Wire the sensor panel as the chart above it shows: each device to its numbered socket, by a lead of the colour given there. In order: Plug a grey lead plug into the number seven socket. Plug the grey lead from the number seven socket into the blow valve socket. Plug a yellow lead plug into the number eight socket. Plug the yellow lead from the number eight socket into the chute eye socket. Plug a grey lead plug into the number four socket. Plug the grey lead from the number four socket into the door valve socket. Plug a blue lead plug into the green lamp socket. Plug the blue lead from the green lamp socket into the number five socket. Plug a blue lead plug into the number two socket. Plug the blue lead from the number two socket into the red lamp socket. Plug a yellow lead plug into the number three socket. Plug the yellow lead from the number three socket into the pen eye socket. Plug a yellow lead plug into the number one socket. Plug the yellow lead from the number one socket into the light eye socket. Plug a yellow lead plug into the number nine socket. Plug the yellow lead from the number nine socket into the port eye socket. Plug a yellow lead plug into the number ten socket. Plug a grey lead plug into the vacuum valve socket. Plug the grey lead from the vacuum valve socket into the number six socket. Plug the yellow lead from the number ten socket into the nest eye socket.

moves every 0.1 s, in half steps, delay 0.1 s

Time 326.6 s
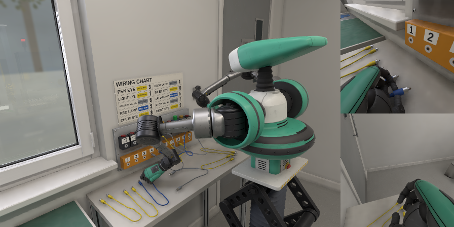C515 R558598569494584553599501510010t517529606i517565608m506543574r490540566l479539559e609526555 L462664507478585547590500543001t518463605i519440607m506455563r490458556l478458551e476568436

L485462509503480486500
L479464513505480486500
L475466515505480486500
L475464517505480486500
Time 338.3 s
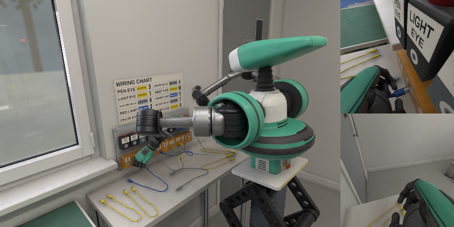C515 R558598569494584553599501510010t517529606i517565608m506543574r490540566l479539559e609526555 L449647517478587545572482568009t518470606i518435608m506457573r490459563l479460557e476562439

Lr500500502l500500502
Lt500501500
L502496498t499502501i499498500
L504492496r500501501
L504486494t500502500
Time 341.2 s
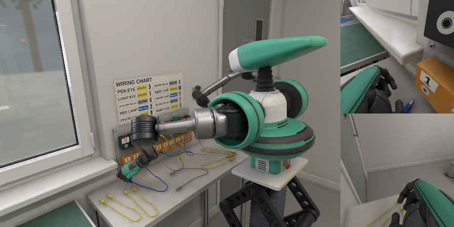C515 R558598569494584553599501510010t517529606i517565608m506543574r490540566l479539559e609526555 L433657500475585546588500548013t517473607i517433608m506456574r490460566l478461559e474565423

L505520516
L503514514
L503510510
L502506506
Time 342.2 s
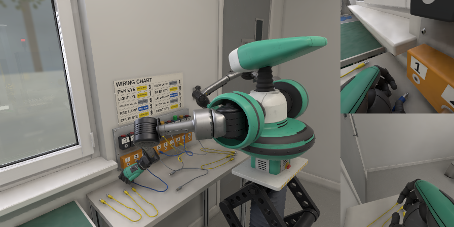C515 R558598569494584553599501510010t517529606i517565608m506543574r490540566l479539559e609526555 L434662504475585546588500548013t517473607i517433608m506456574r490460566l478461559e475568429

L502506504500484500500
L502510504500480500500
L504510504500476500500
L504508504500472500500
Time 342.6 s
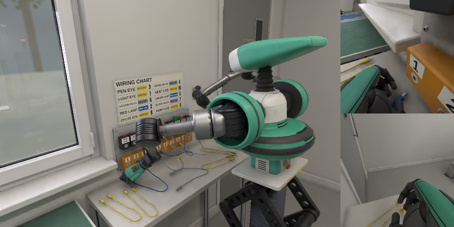C515 R558598569494584553599501510010t517529606i517565608m506543574r490540566l479539559e609526555 L434663505469585543581500559013t517473607i517433608m506456574r490460566l478461559e476570433

L504510504500470500500
L502510504500476500500
L502512500500484500500
L500510500500490500500
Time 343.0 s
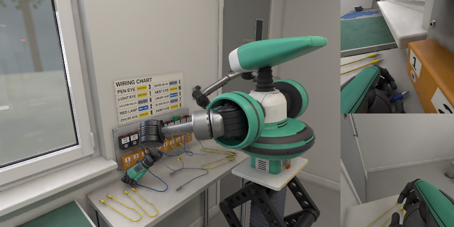C515 R558598569494584553599501510010t517529606i517565608m506543574r490540566l479539559e609526555 L435665506462585536568500573013t517473607i517433608m506456574r490460566l478461559e478574440

L500508498
L502508500
L500510500
L500510500
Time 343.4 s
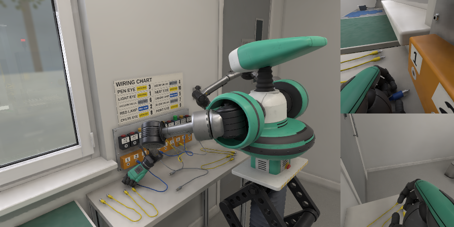C515 R558598569494584553599501510010t517529606i517565608m506543574r490540566l479539559e609526555 L435668506461585535566500575013t517473607i517433608m506456574r490460566l478461559e479576442

L500508500
L500508500e504498508
L500500500e500500500
hold
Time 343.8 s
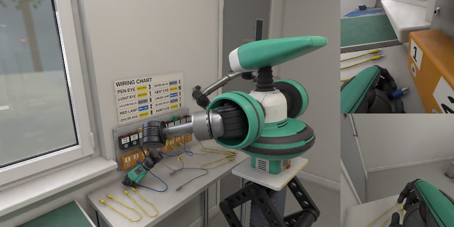C515 R558598569494584553599501510010t517529606i517565608m506543574r490540566l479539559e609526555 L435669506461585535566500575013t517473606i517433608m506456574r490460566l478461559e480576444

hold
hold
hold
hold
Lt500499500i500501500
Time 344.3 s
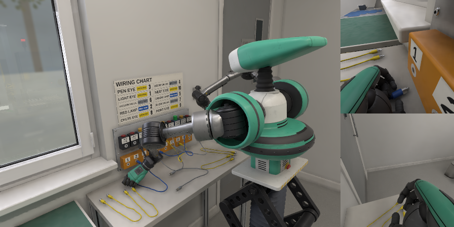C515 R558598569494584553599501510010t517529606i517565608m506543574r490540566l479539559e609526555 L435669506461585535566500575013t517473607i517433608m506456574r490460566l478461559e480577443

Lt500495500i501505500
hold
Li501505500
Lt500498500i500505500
Li500505500
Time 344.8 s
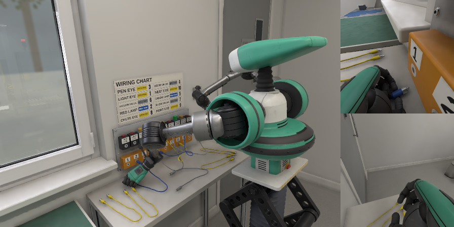C515 R558598569494584553599501510010t517529606i517565608m506543574r490540566l479539559e609526555 L435669506461585535566500575006t518468607i518438608m506456574r490460566l478461559e480577443

Lt500498500i500505500
Lt500500499i500502499
L500496498t500495497i501506497m500500499r500500499l501500499
L502494496t501489495i502511494m500500497r500500497l501500497
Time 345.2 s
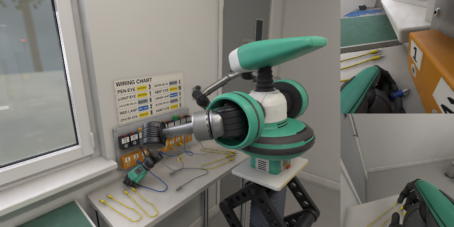C515 R558598569494584553599501510010t517529606i517565608m506543574r490540566l479539559e609526555 L435669506461585535566500575004t518468607i518442608m507456574r490460566l478461559e480577443

L502488494i502510495
L502484492t501494498i501506497m500500497r500500497
L505478490i501506497m500500497r500500497l500500498
L507476486500502500500m500500497l500500498
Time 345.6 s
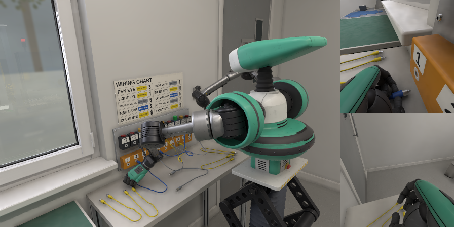C515 R558598569494584553599501510010t517529606i517565608m506543574r490540566l479539559e609526555 L435667504461585535566500575002t517466606i518443608m507456571r490460563l479460556e479575441

L509476480502506500500m500500497r500500497l500499498
L513474475502508498500
L516472469502508498500m500500497r500499497l500499498
L516472469502508498500t501493496i502507496m500500497l500499498
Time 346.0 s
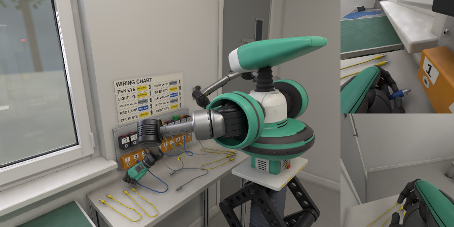C515 R558598569494584553599501510010t517529606i517565608m506543574r490540566l479539559e609526555 L437662500462585537569499573002t518466606i518443608m507456567r490460560l479460554e476571434

L516472473502506498500t501492496i502508495m500500497r500499498l500499498
L513470481502506498500t500493497i501507496m500499498r500499498l500499498
L511468487t500495498m500499498
L510464493500502498500r500499499
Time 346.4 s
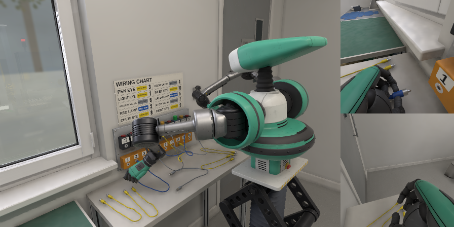C515 R558598569494584553599501510010t517529606i517565608m506543574r490540566l479539559e609526555 L441655495465585540572497569001t518466606i519443608m507456564r490459557l478458552e474566425

L510460495502502498500r499498499
L512458497
L512458497500500498500
L510458499500500496500
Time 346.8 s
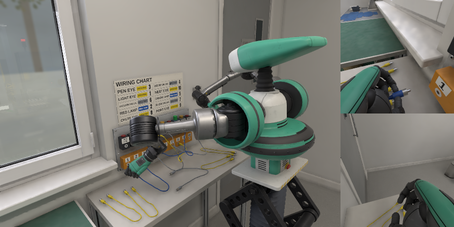C515 R558598569494584553599501510010t517529606i517565608m506543574r490540566l479539559e609526555 L443647493467585542573495568002t517466606i518443608m507455562r490457556l478458551e474563419

L510456501
L512458501502500498500
L514460503502502498500
L514462503502502498500
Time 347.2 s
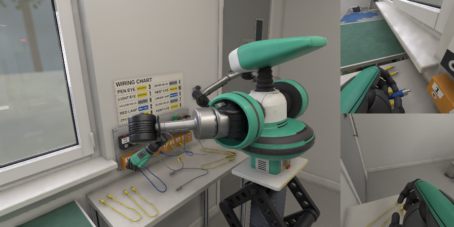C515 R558598569494584553599501510010t517529606i517565608m506543574r490540566l479539559e609526555 L446638493469585542573493568002t517466606i518443608m507455562r490457556l478458551e474560415

L514464505e500482494
L512470505
L514474509502500498500
L517474511
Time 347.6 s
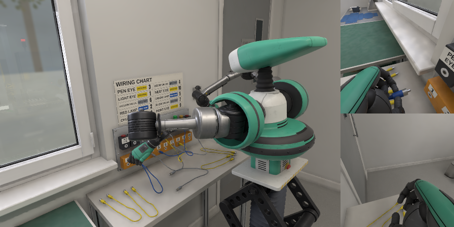C515 R558598569494584553599501510010t517529606i517565608m506543574r490540566l479539559e609526555 L449630494470585543574492567002t517466606i518443608m507455562r490457556l478458551e474557413

L521474513
L523476517500500498500
L525476521502500498500
L529478526502500498500
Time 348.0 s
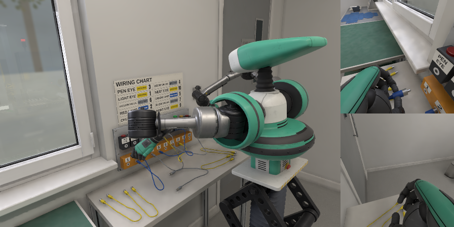C515 R558598569494584553599501510010t517529606i517565608m506543574r490540566l479539559e609526555 L453625497471585544574490567002t517466606i518443608m507455562r490457556l478458551e474555415

L531480526
L530480528500500498500
L530480528
L532482530502500498500
